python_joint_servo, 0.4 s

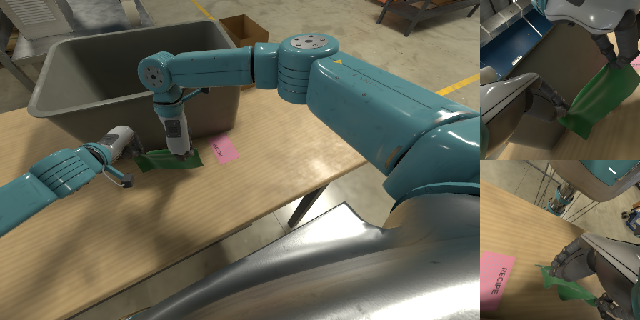R joints 85 13 -93 70 101 -85 -99, 475 -59 119, 32 -14 -94, -85 40 -35, 0, tips 17 37 125, 23 52 125, 5 51 126. L joints 61 38 -79 106 19 -47 54, 535 69 121, 31 -14 -94, -81 47 -34, 0, tips 12 -41 124, 22 -45 124, 5 -51 125. Torso joints 419. Head -27 55. Camera 100 -32 565, 51 -26 -82, -45 -89 0
right.servo_j([1.485, 0.220, -1.623, 1.221, 1.762, -1.478, -1.725])
right.gripper.move(0.000)
right.move_thumb(0.017, 0.037, 0.125)
right.move_index(0.023, 0.052, 0.125)
right.move_middle(0.005, 0.051, 0.126)
left.servo_j([1.071, 0.659, -1.371, 1.847, 0.340, -0.822, 0.945])
left.gripper.move(0.000)
left.move_thumb(0.012, -0.041, 0.124)
left.move_index(0.022, -0.045, 0.124)
left.move_middle(0.005, -0.051, 0.125)
torso.move(0.419)
head.move(-0.469, 0.960)

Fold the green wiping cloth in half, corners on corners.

right.servo_j([1.505, 0.224, -1.660, 1.201, 1.690, -1.494, -1.989])
right.move_thumb(0.019, 0.069, 0.111)
right.move_index(0.019, 0.034, 0.116)
right.move_middle(0.005, 0.040, 0.120)
left.servo_j([0.921, 0.570, -1.314, 1.917, -0.032, -1.103, 1.207])
left.move_thumb(0.018, -0.066, 0.112)
left.move_index(0.019, -0.031, 0.116)
left.move_middle(0.005, -0.041, 0.120)
